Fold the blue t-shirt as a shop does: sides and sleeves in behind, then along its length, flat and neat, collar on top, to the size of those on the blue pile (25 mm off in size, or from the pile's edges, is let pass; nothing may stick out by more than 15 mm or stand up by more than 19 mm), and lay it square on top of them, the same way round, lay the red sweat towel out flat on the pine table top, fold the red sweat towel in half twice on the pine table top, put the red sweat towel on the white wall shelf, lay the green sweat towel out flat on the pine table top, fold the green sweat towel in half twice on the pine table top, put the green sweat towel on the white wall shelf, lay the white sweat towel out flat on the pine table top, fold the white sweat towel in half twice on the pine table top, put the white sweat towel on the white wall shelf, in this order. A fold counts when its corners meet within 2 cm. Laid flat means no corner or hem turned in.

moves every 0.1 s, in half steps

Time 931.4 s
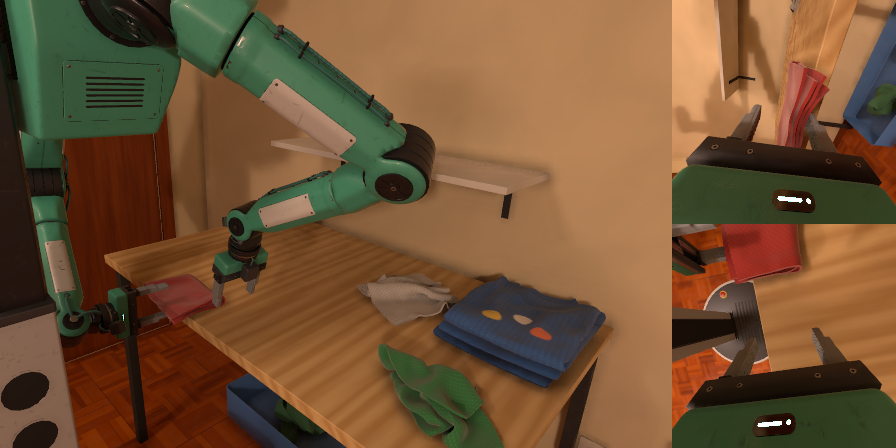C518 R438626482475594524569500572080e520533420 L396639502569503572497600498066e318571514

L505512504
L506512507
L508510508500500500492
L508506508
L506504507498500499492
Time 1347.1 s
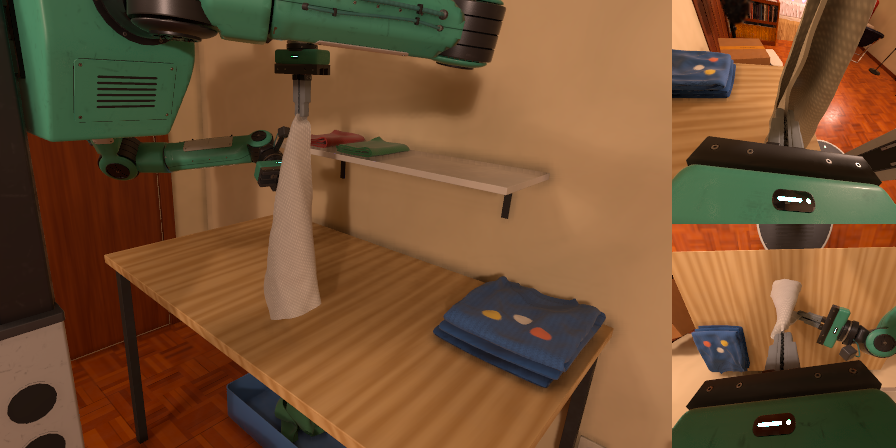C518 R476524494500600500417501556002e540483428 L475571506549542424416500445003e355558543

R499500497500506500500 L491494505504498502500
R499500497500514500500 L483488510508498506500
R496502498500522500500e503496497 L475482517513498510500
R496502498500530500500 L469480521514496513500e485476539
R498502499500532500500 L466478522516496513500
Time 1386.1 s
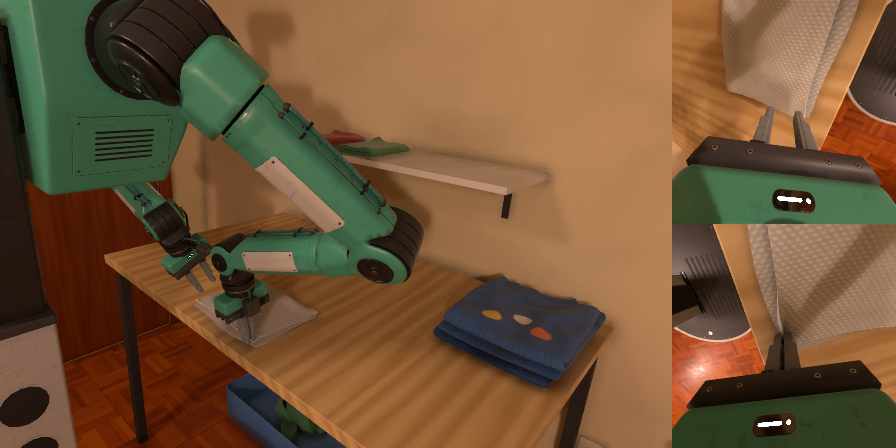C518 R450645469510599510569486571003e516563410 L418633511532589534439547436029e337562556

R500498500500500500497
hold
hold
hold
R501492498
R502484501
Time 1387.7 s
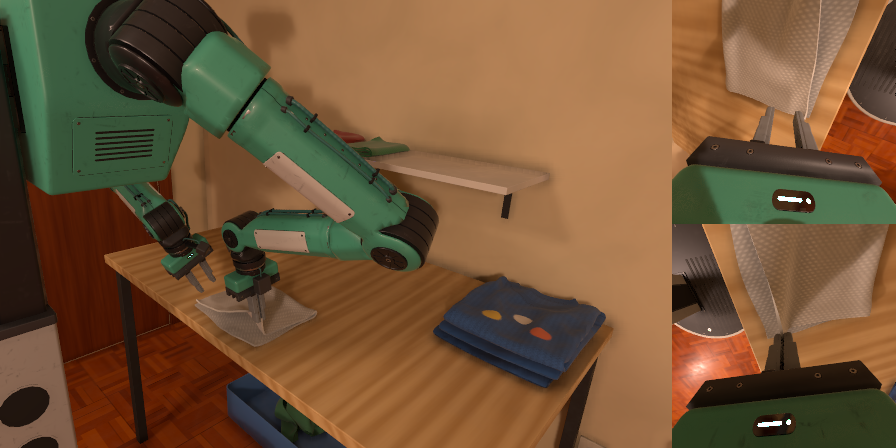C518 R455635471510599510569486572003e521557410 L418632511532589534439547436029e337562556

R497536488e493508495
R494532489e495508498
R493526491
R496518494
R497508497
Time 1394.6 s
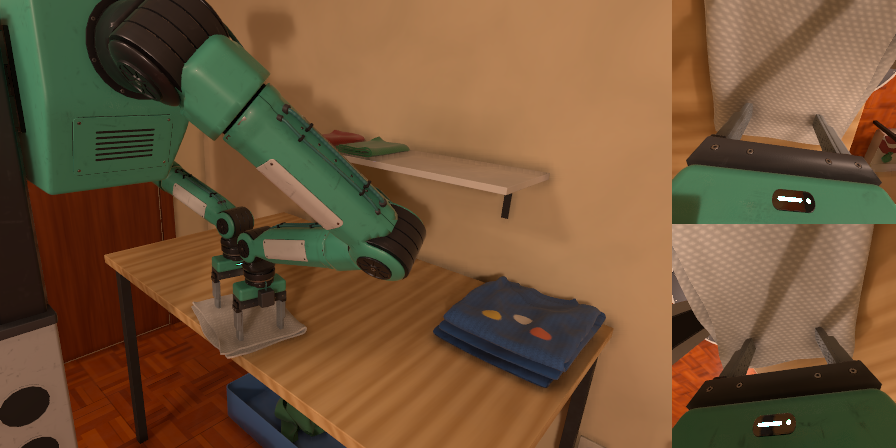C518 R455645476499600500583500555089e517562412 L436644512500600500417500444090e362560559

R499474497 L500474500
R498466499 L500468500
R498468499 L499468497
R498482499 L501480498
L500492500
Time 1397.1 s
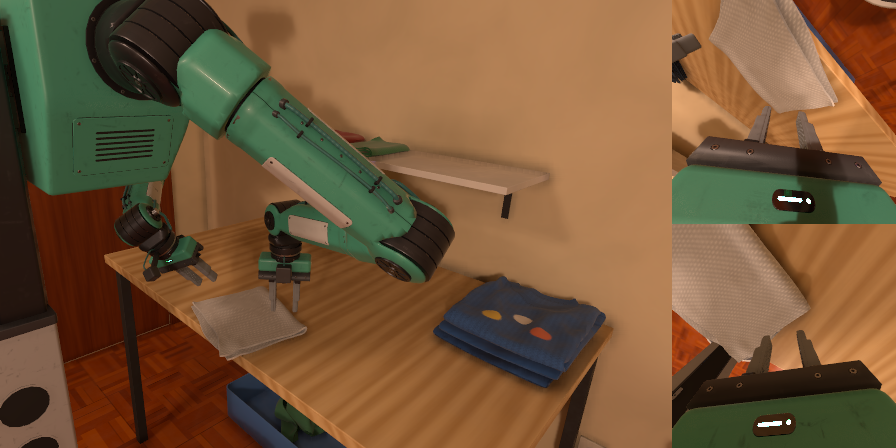C518 R469629475497600502600503501037e523556398 L423621494553574541416542534038e366560558

R508500501502522501500 L488498482531520505500e477542464
R505498502501522503500 L489498480532520507500e477542462
R505500502501522503500 L490500478532520507500e477542457
R505500502501522503500 L493502477534518508500e478542455
R505500502500522500500 L495504476534518508500e479540454
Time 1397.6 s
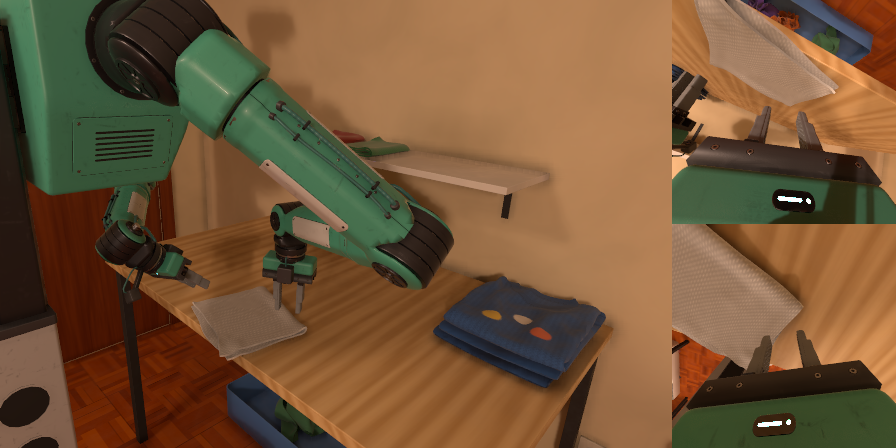C518 R471629475496600503598505480037e522557396 L421622489556564552422521558038e359572547

R507500505500522500500 L496504474532518507500e478536455
R505500504501522503500 L498504475532518507500e476532455
R505502502501522503500 L499506473534518508500e476532455
R505502502502524501500 L499508471534520508500e476530455
R505502502502524501500 L502508470532520507500e473526456
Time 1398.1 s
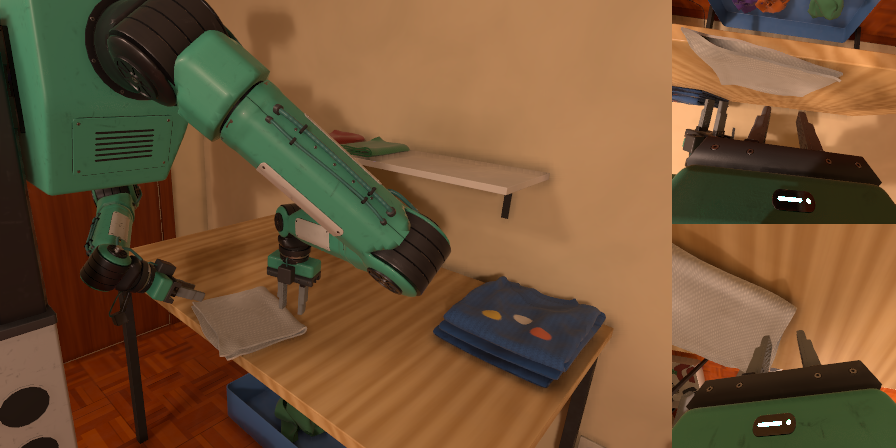C518 R473630477495600505591506459037e521559394 L421624482562551560433494574038e353581535

R505500504501522503500 L502508470532518507500e473524456
R503502503499522502500 L504508471532518507500e473522456
R504504502499522502500 L504510471532520507500e473520458
R504502502502522501500 L506510472532520507500e472516459
R504502502502522501500 L506510470532518507500e471516457
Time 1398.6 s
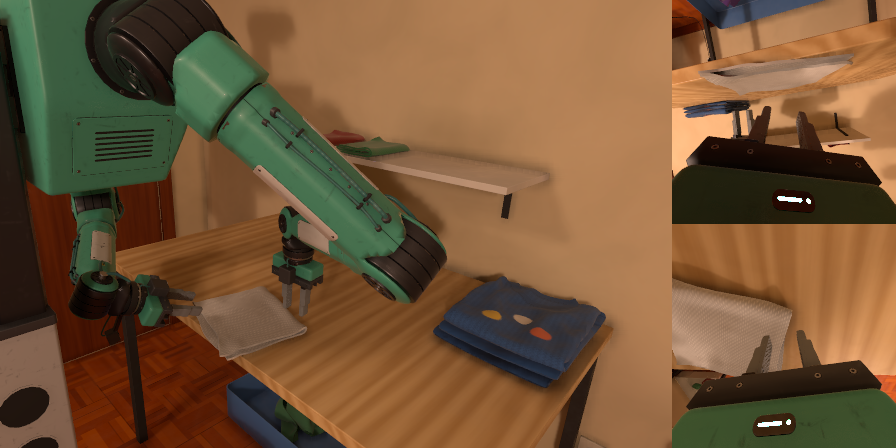C518 R475630478495600506580508441037e519560392 L423626474569537562447466578038e345587523

R501502503501522503500 L508510471532518507500e471514457
R503504503501522503500 L508512471534520508500e476512461
R501504503500522500500 L509512474532520507500e494508473
R502504501500522500500 L511512474531518509500e515506487
R502504501501522503500 L511514474531518509500
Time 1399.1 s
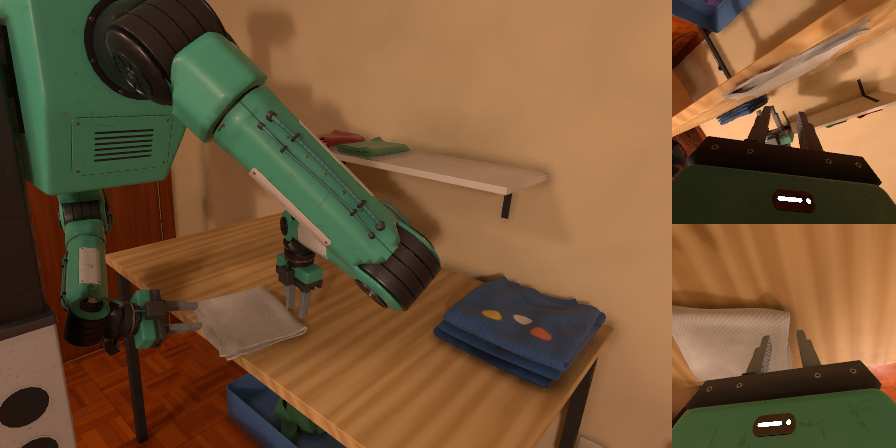C518 R476632478494600508566510425037e517563390 L426630467577524559464439571038e342590514

R502504501501522503500 L512514477532518507500
R498504499500520500500 L511514479534518508500
R496504500500516500500 L511514479532514512500
R497504501 L511516481533510514500
R500506500 L511516481535506515500
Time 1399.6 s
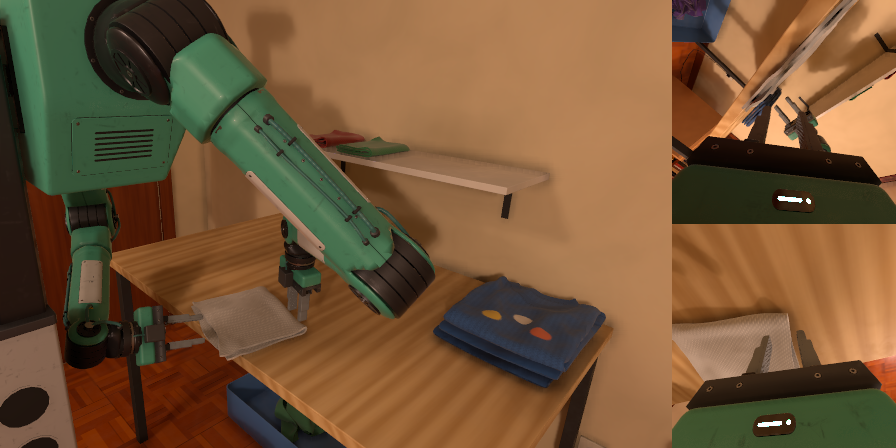C518 R476633479494599509555510417037e515565389 L429634462582515555480416551038e348592510

R498508499 L511518481535506515500
R496510498 L513520480533506514500
R498510499 L512522481533504514500e528506475
R498512499 L514522482534504517500e529506473
R498512499 L516524483534504517500e527504473
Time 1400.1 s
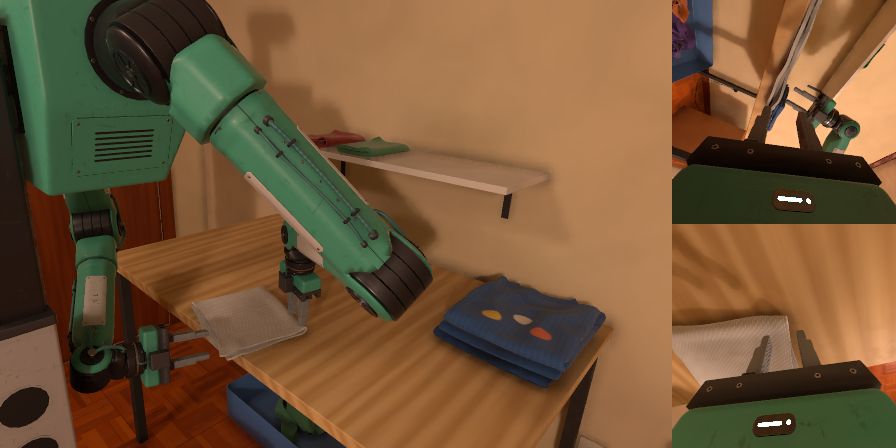C518 R476637478494599509555510417037e514565389 L433640456583509556496402522038e355594502

R498512499 L513524484533504514500
R498510499 L511518485527504512500
R498506499 L507512488518502510500
L502508495508500506500
R497500501 L498502499504500502500
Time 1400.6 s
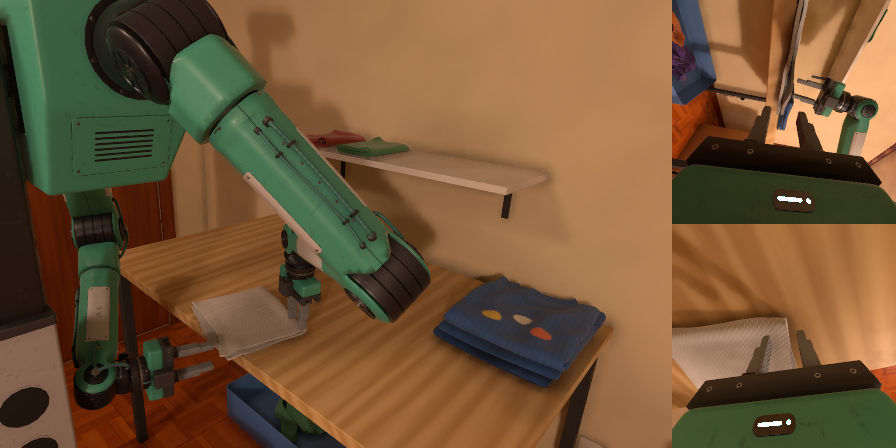C518 R476639478494599509555510417037e514566389 L436645454583505556504400503038e359594496

hold
hold
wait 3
R497496501 L497500501
hold
hold
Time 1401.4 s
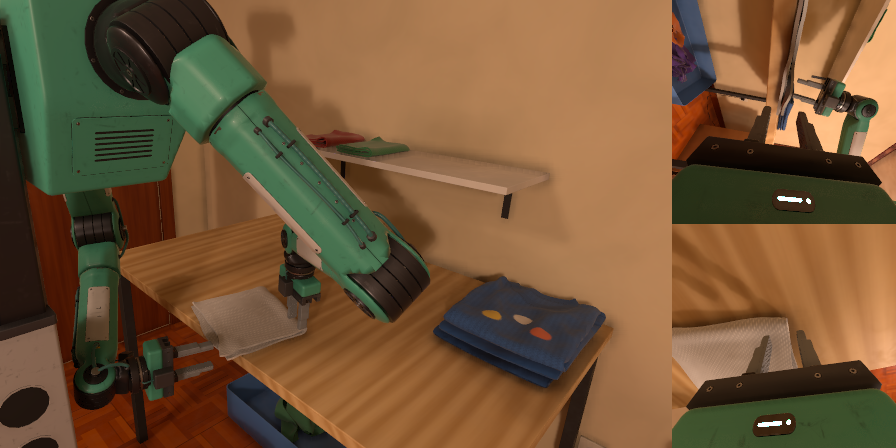C518 R476639479494599509555510417037e514566389 L436645454583505555504400503038e359594497

hold
R500504500 L503498503
R501510503 L509498508
R505514504 L516500513
R506516507 L519500517
R503516503 L517500516
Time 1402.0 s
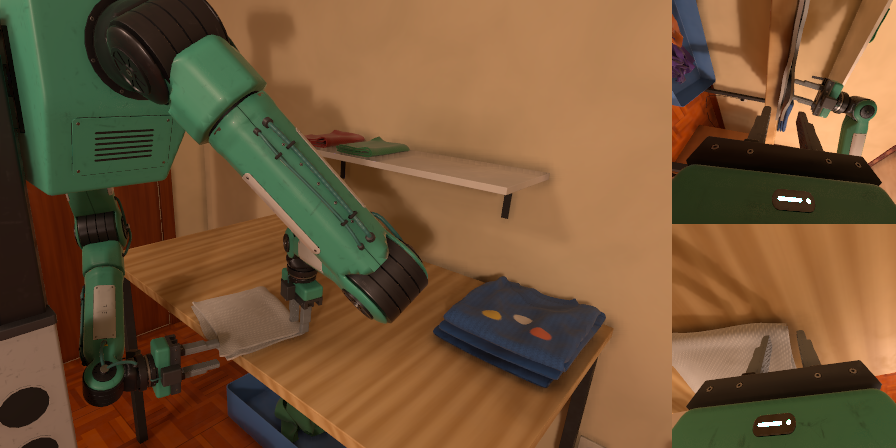C518 R477642480494599509555510417037e513567390 L439645457583505555504400503038e361594498

R499512502 L516500513
R497510501 L515500511
R498510499 L515500511
R498510499 L513500510
R500506500 L511500509
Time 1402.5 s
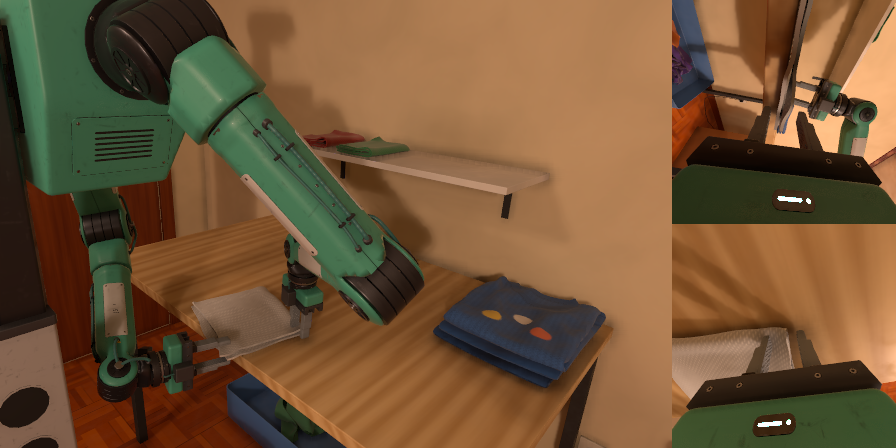C518 R477646480494599509555510417037e512568390 L444645460583505555504400503038e363593500

R498504499 L508498508
R498502499 L505498504
R498502499
hold
hold
R497500503500500500492 L498500499500500500492
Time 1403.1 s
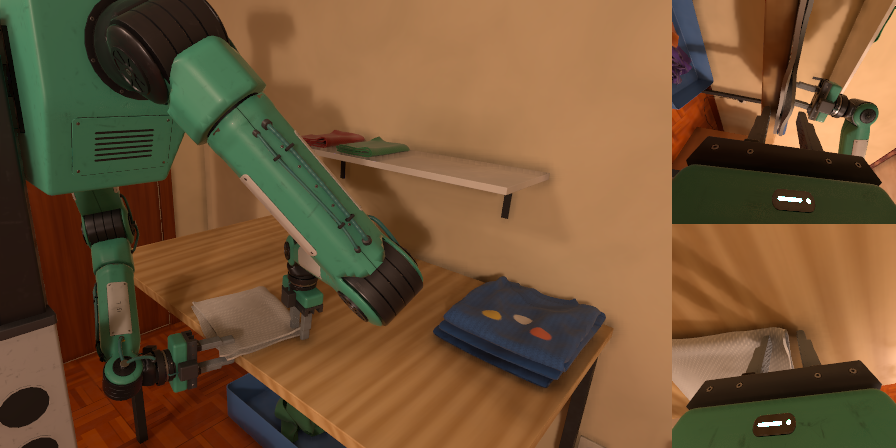C518 R477646480494599509555511417037e512568390 L445645461583505555504400503038e363593500

R495500507
R493502506500500500492 L497498501500500500492
R492502508 L497498501500500500492
R494502504498500499492 L497498501500500500492
R497500503 L500498500500500500492
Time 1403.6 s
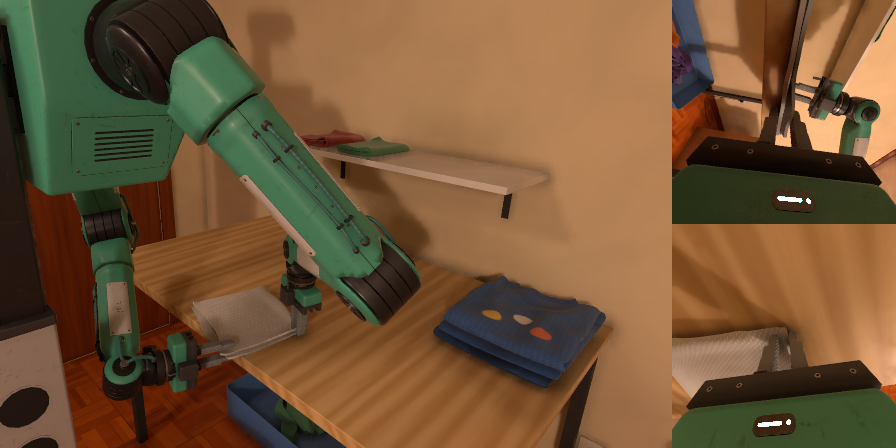C518 R476646481494599509555511417015e511569392 L445645461583506555505400503019e363593500

R497502503500500500493 L500498500500500500492
L500498500500500500494
R496504498500500500496 L500498500501500498496
L500500500501500498497
hold
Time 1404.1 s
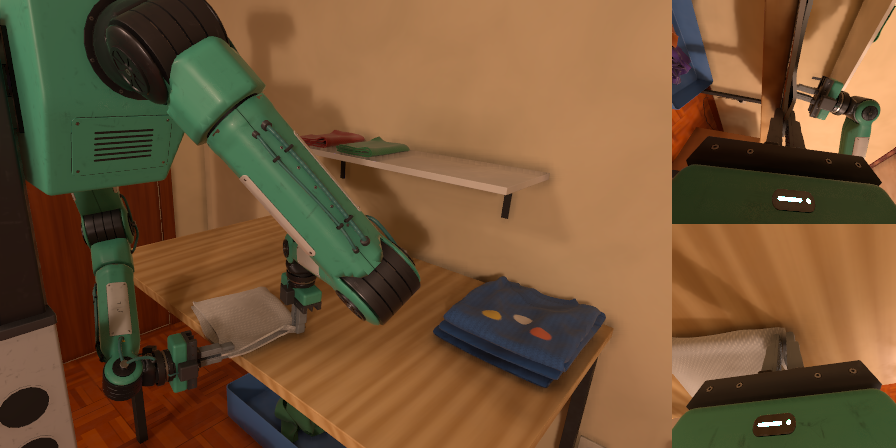C518 R476646482494599509555511417008e511569392 L445645461583505556504400503005e363593500

hold
R496500500498500499497e505498509 L497494503495500498497
R495492502496500500500e505496513 L496488505489500495500
R493486506495500502500 L495480507486500492500
R491480507492500503500 L495474507484500487500
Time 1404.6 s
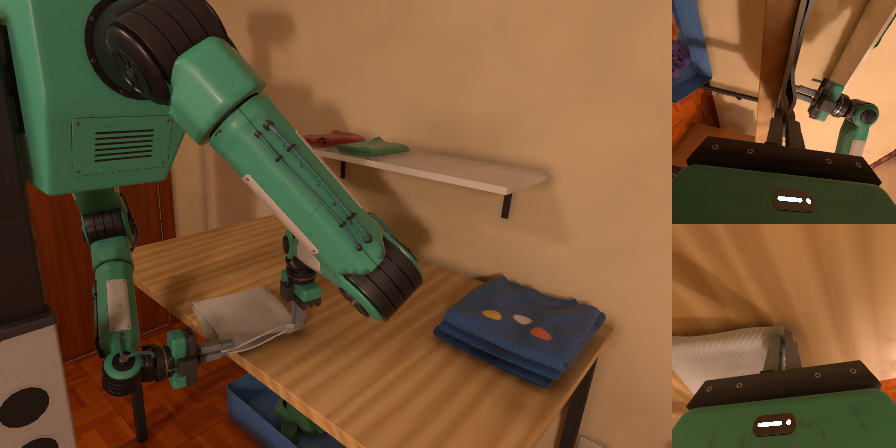C518 R476644482493600507555509417005e512568394 L445643462583506555501400510005e362593502

R491474505492500503497 L493474506482498486500e498496519
R492470508492500503500 L493474506481498488500
R495476507 L494478504485498489500
R496482505497500501500 L496484505489500491500
R496490500497500501500 L497492503493500495500
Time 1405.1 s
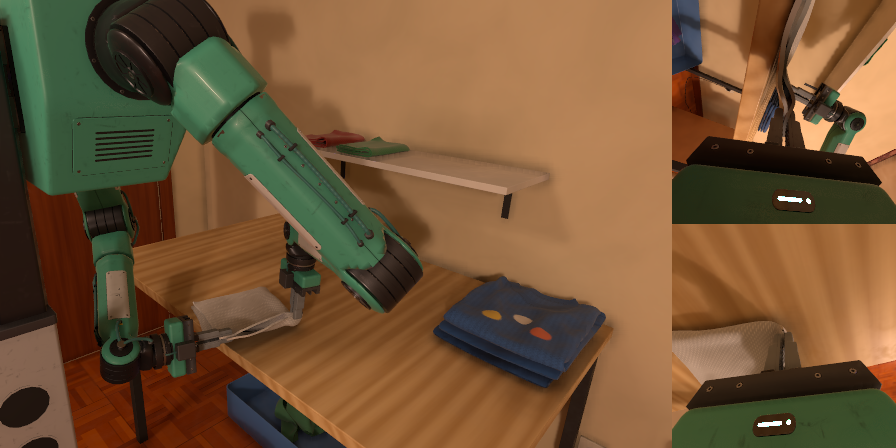C518 R475638484491600501555506417004e513567398 L444637463583505555491403524005e361592507

hold
hold
hold
hold
R496492505 L495494502492500494500
R492484509498500499500 L492486508485498489500
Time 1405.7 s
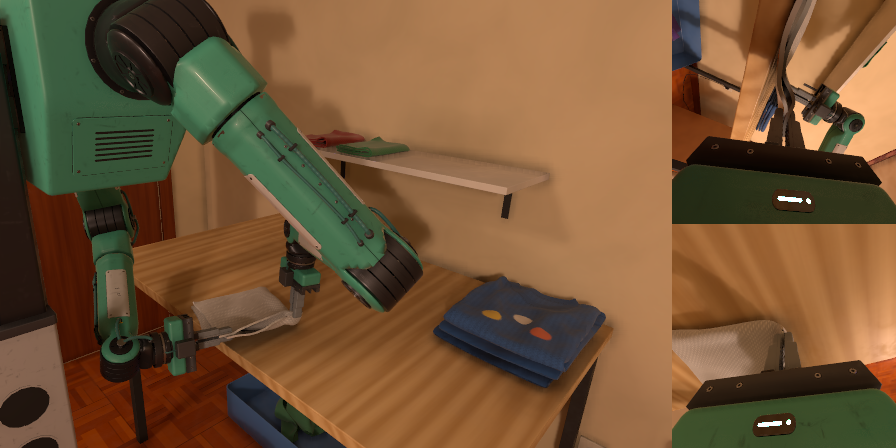C518 R474637484491600500555505417004e513567398 L444636463583505555489404527005e360592507

R487476516497500497500 L487478514479498484500
R485472520497500497500 L485474520471498481500
R485472520495500498500 L484474521470498478500
R482472521495500498500 L485474520470498478500
R485474520497500497500 L486476518470498478500
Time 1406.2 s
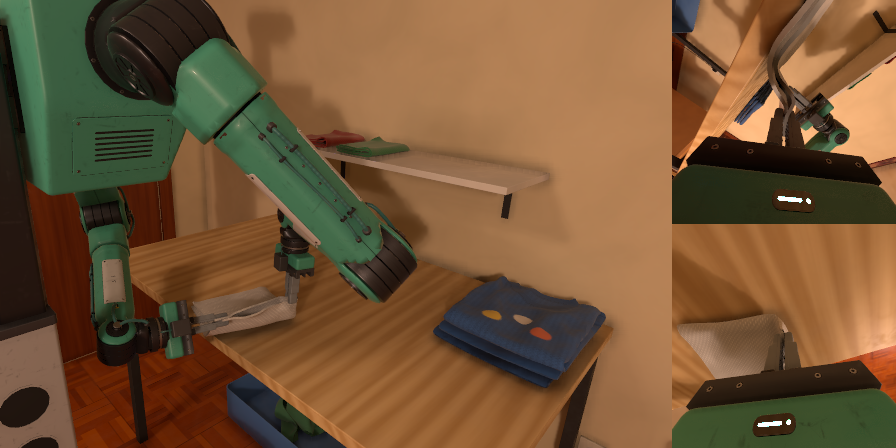C518 R471630489493600497555501417004e512568406 L440630468583505555473417549005e355591513

R485476520497500497500 L486478518468498477500
R485480520496500498500 L486482518470498478500e488492523
R482482521496500498500 L483484519469498480500e488492523
R485484520497500497500 L486484518469498480500
R483484519497500497500 L486484518468496477500
